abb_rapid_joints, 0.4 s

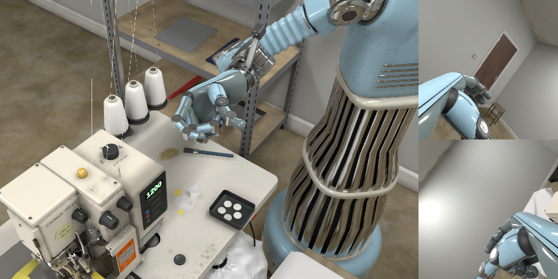R joints -13 47 43 128 13 -50 133, 434 -564 1229, 97 23 9, 24 -97 -5, 28, tips 16 49 128, 16 117 127, 7 70 82, -9 63 72, -21 61 63. L joints 32 16 5 133 25 -74 80, 556 88 1232, 35 -90 -24, -93 -34 -11, 108, tips 16 -23 126, 25 -155 127, 7 -155 127, -11 -156 122, -28 -156 103. Torso joints 430. Camera 941 -666 1721, -70 13 -71, 15 99 3
T_ROB_R: MoveAbsJ [-12.8,46.6,43.1,127.7,13.2,-50.2,132.9], vmax, fine, tool0;
T_ROB_R: g_MoveTo 28.4;
T_ROB_R: Set_thumb [16.4,48.6,127.8];
T_ROB_R: Set_index [16.0,117.4,127.2];
T_ROB_R: Set_middle [6.9,69.6,81.9];
T_ROB_R: Set_ring [-9.5,62.8,71.9];
T_ROB_R: Set_little [-20.9,60.7,62.9];
T_ROB_L: MoveAbsJ [32.3,15.7,5.2,133.4,25.1,-73.7,80.3], vmax, fine, tool0;
T_ROB_L: g_MoveTo 108.0;
T_ROB_L: Set_thumb [16.1,-22.9,126.3];
T_ROB_L: Set_index [24.9,-155.3,127.3];
T_ROB_L: Set_middle [6.5,-155.1,127.3];
T_ROB_L: Set_ring [-11.4,-155.9,122.4];
T_ROB_L: Set_little [-27.9,-155.7,103.1];
Set_torso [430.4];

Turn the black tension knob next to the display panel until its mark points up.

T_ROB_R: MoveAbsJ [0.8,28.5,39.7,117.7,-3.4,-34.6,137.3], vmax, fine, tool0;
T_ROB_R: g_MoveTo 14.5;
T_ROB_R: Set_thumb [16.7,56.1,127.7];
T_ROB_R: Set_index [17.0,111.0,127.3];
T_ROB_R: Set_middle [6.9,69.3,81.7];
T_ROB_R: Set_ring [-9.6,62.8,72.1];
T_ROB_R: Set_little [-20.7,60.2,63.6];
T_ROB_L: MoveAbsJ [32.3,15.7,5.3,133.4,25.2,-73.6,80.3], vmax, fine, tool0;
